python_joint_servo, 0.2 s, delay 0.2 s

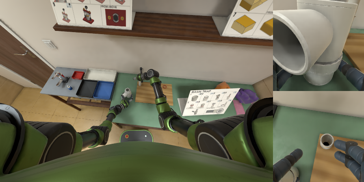R joints -11 13 85 44 -72 76, 640 -40 981, 49 11 -86, 16 -99 -4, 56, tips 0 -37 145, 12 36 146, -12 36 147. L joints -3 1 44 110 -56 -38, 537 79 826, 94 -26 -24, -26 -96 0, 53, tips 0 36 145, 12 -36 147, -12 -32 146. Torso joints 778. Base. Camera 97 -1 1764, 46 -1 -89, -2 -100 0
right.servo_j([-0.185, 0.230, 1.477, 0.763, -1.252, 1.332])
right.gripper.move(0.056)
right.move_thumb(0.000, -0.037, 0.145)
right.move_index(0.012, 0.036, 0.146)
right.move_middle(-0.012, 0.036, 0.147)
left.servo_j([-0.060, 0.025, 0.773, 1.922, -0.984, -0.666])
left.gripper.move(0.053)
left.move_thumb(0.000, 0.036, 0.145)
left.move_index(0.012, -0.036, 0.147)
left.move_middle(-0.012, -0.032, 0.146)
torso.move(0.778)
base.move(0.000, 0.000, 0.000)

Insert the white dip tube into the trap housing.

right.servo_j([-0.127, 0.242, 1.452, 0.817, -1.301, 1.139])
left.servo_j([-0.060, 0.025, 0.772, 1.924, -0.985, -0.666])
left.gripper.move(0.038)
left.move_thumb(0.000, 0.012, 0.140)
left.move_index(0.012, -0.014, 0.142)
left.move_middle(-0.012, -0.011, 0.141)
